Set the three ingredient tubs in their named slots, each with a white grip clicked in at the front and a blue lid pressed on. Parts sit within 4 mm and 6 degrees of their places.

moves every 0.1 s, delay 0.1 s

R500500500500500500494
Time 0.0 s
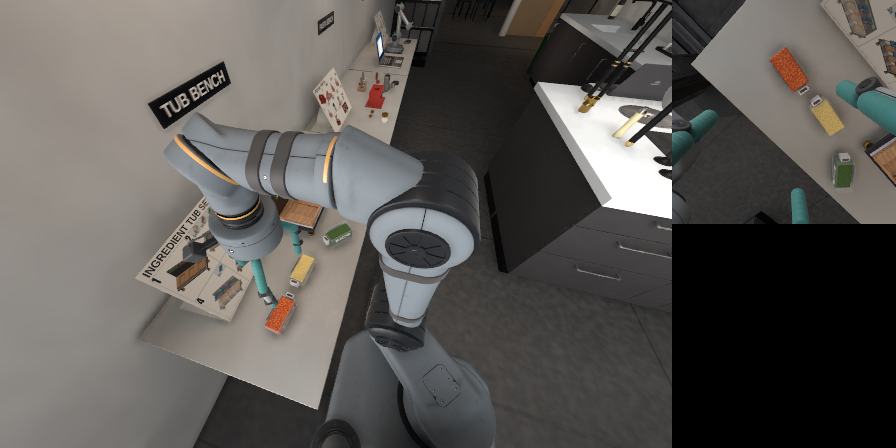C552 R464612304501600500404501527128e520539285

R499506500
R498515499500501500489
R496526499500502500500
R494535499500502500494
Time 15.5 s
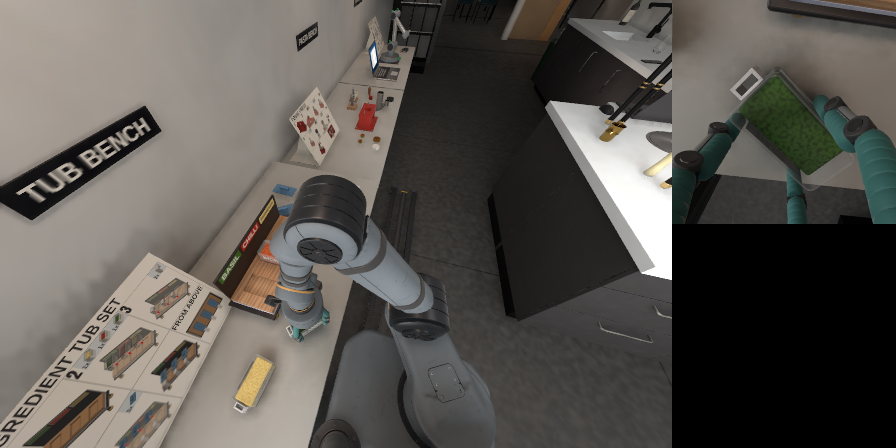C552 R479683296500600499444501583081e498552293

R495479506500479500500e520493501
R491478510500474499500e514493502
R488479513500472499500
R488480514500470499500
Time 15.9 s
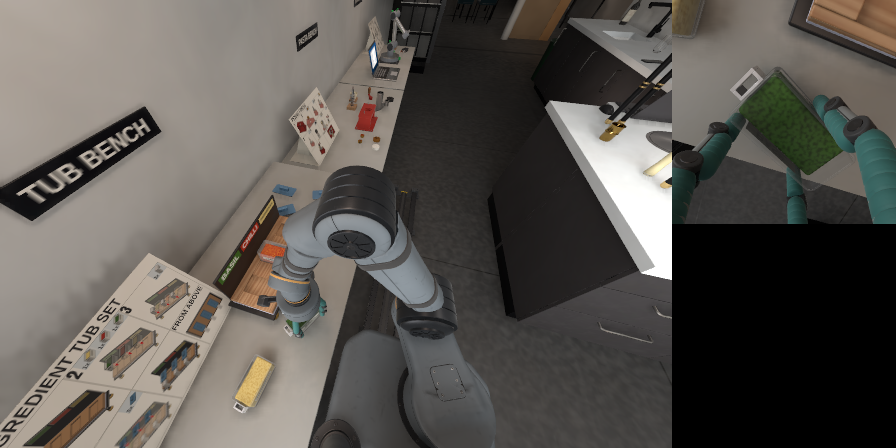C552 R477674298501600500424501565081e506549294

R488480514501470499500
R488480514501470499500
R487481514501470498500
R486482515501470499500
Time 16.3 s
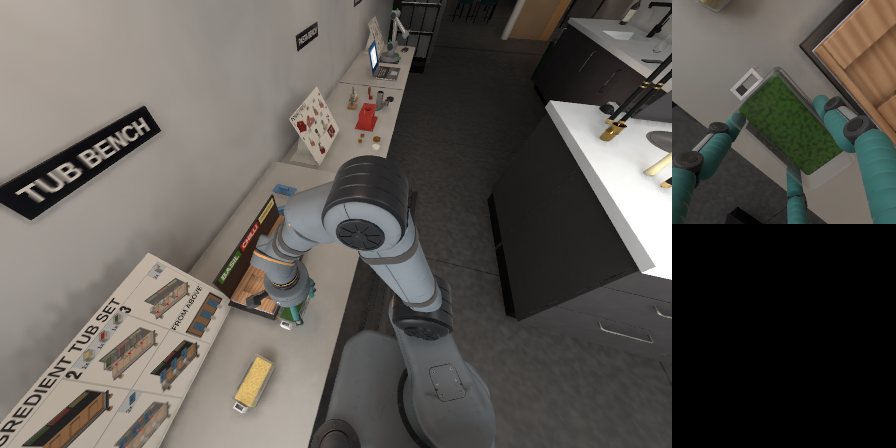C552 R472665304503600500403503525081e509547295

R485483516501470499500
R483484516501470499500
R481487515501470499500
R479492515502470499500
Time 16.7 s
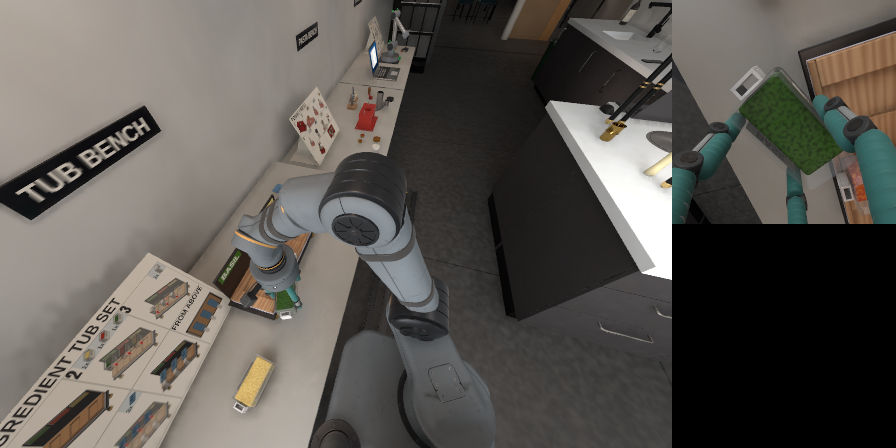C552 R465657311504600502402504479081e507547296

R477495515502470500500
R476499514502470500500
R476502513502470500500
R476505511502471500500
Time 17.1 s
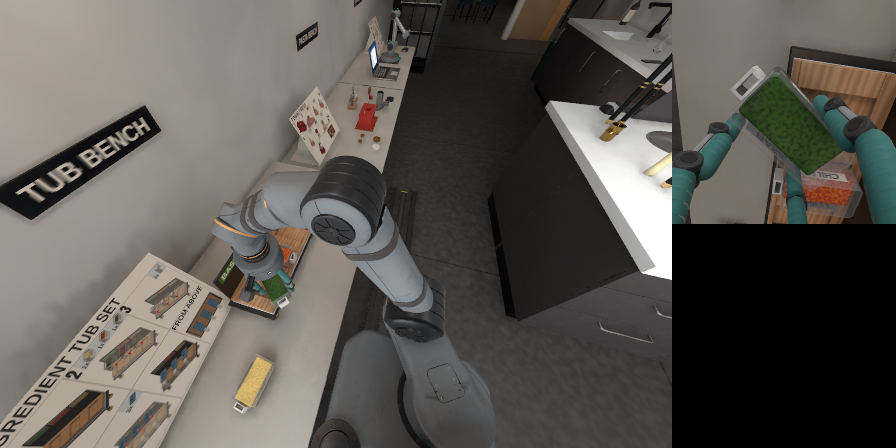C552 R455655317503600506422506438081e501550298

R476508510501471500500
R478509508501473500500
R481508506501477501500
R487506505501483501500
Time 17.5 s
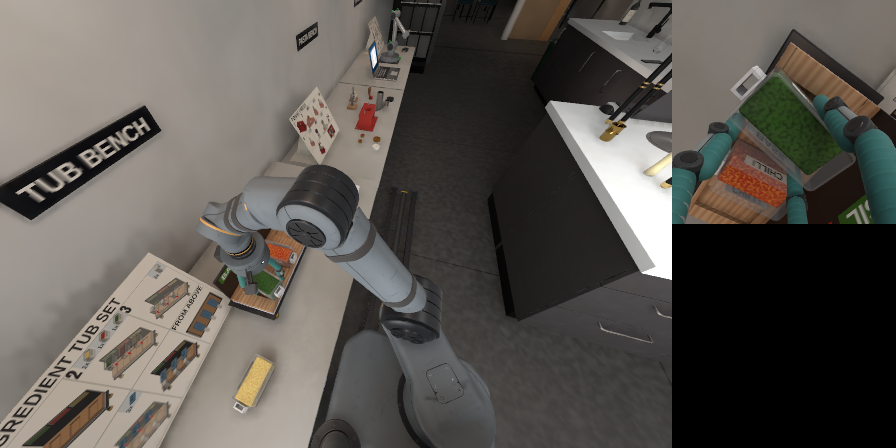C552 R445658321501600508455507411081e493555300

R492505503501489501500
R495502502501495501500
R499500500
hold
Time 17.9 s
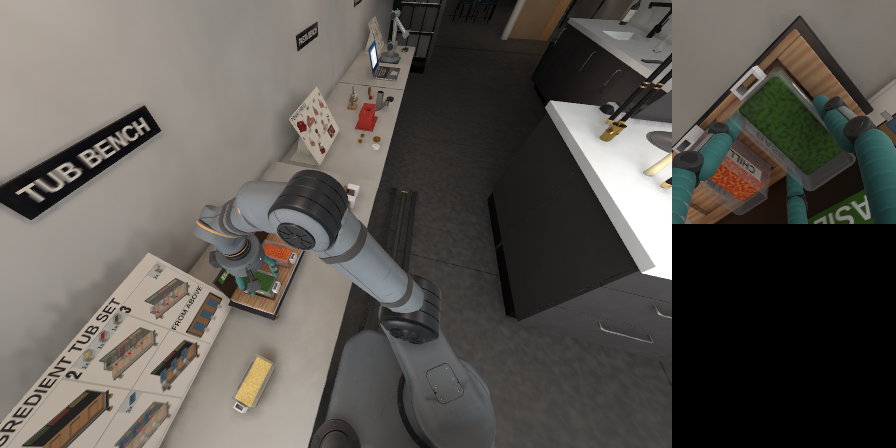C552 R441661323499600509472508404081e491557301

hold
R501503501499500500500
R502505501
R502506501
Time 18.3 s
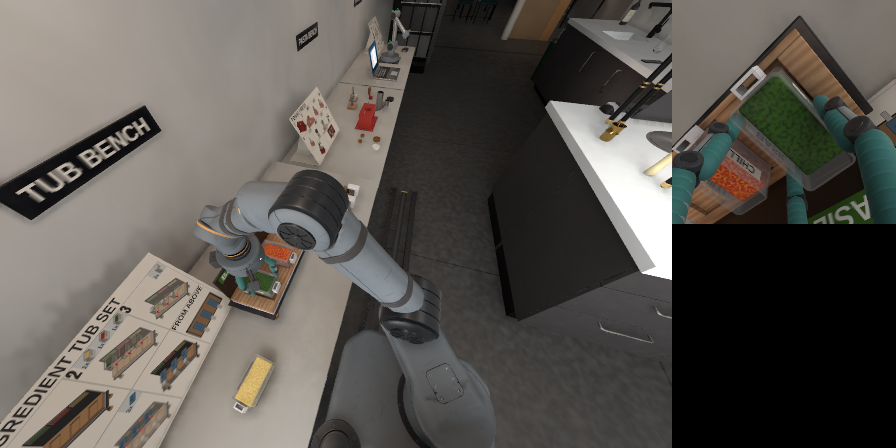C552 R441661323499600509472508404081e491557301

R501505500
R501503497
R501502496
R501503498499500499500
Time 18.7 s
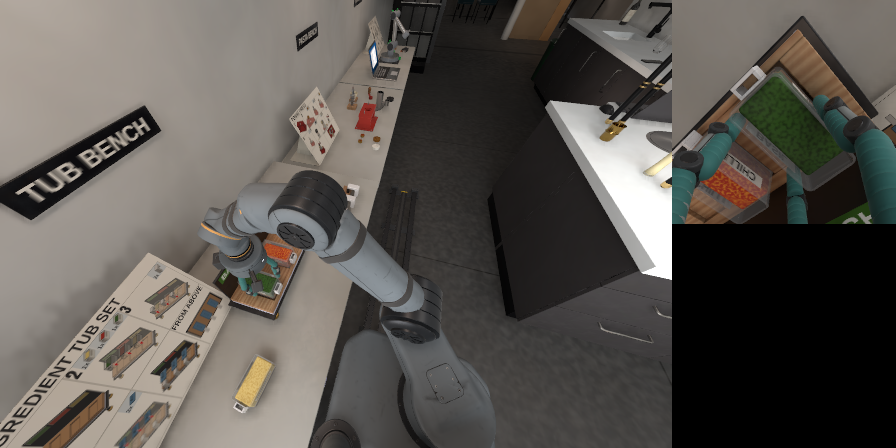C552 R441663323499600508472507404081e490557301

R500505500497500499500
R499507502494500499500
R499508503492500499500
hold
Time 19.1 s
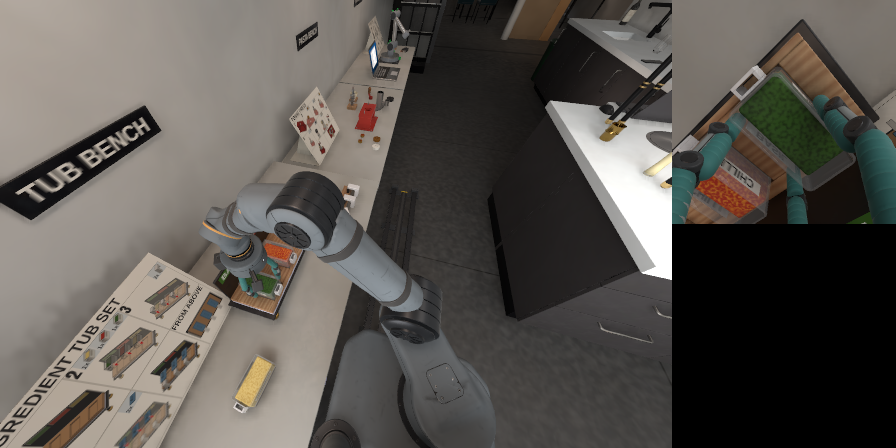C552 R442666323500600504472504404081e489559303

hold
hold
R500501501500500500512
R500501501500500500516
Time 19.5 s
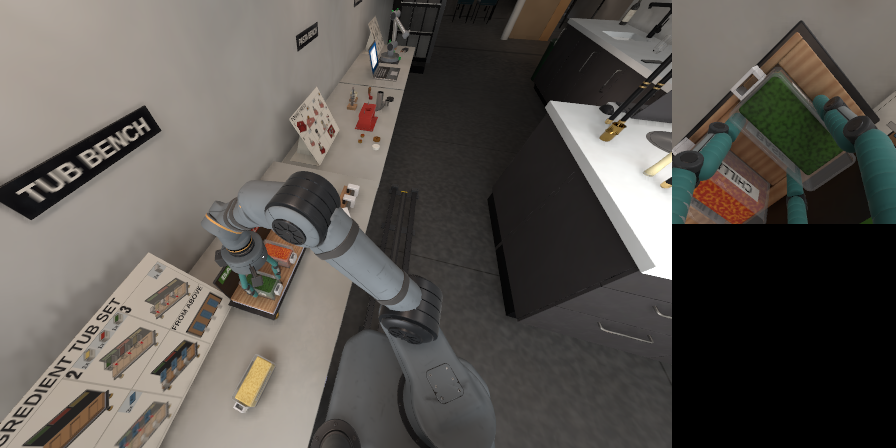C552 R441666323501600500473500404081e488561305

R500500501
R500498500
R501492500
R500486500
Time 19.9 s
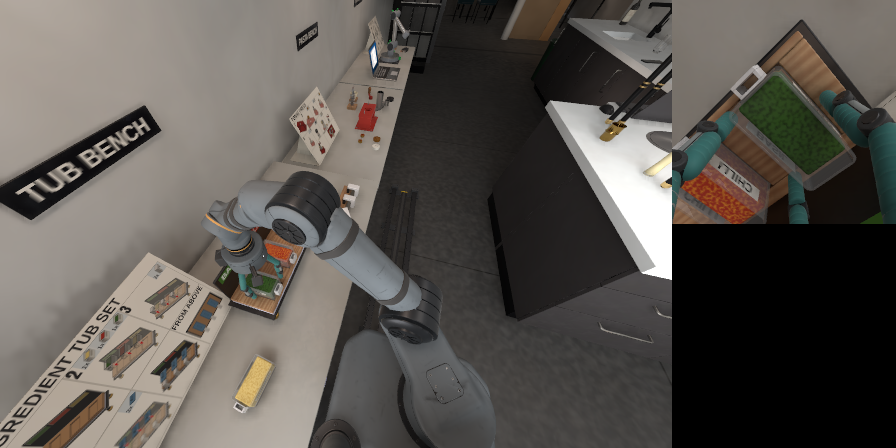C552 R441666323501600500473500404097e488561305

R500479500
R500475498499502500500
R501476486500512500500
R503481472500522500503
